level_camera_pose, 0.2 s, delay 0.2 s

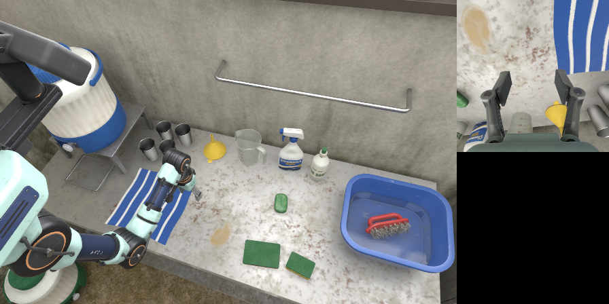R -242 1035 541, 0 100 0, -87 0 50, 65. Base. Camera 1206, -7 81 58, 100 9 0
R440759385500600500413500550065 B500500500

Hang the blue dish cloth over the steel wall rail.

R421770388500600500409500541055
